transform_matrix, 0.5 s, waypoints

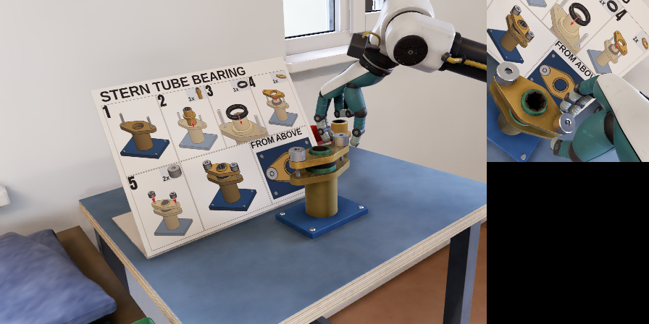R 375 -348 144, 0 0 -100, 91 -42 0, 38, tips 15 20 125, 24 74 126, 6 73 126, -9 40 66, -21 39 60. Base. Camera 246 401 383, 37 -86 -34, -93 -37 -9
matrix: 0.418 0.908 0.003 0.375 0.908 -0.418 0.004 -0.348 0.005 0.001 -1.000 0.144; gripper: 0.038; thumb: 0.015 0.020 0.125; index: 0.024 0.074 0.126; middle: 0.006 0.073 0.126; ring: -0.009 0.040 0.066; little: -0.021 0.039 0.060
base: 0.000 0.000 0.000

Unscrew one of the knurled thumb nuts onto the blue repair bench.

matrix: 0.856 0.518 0.000 0.377 0.518 -0.856 0.001 -0.349 0.001 -0.001 -1.000 0.144; ring: -0.009 0.040 0.065; little: -0.021 0.039 0.059
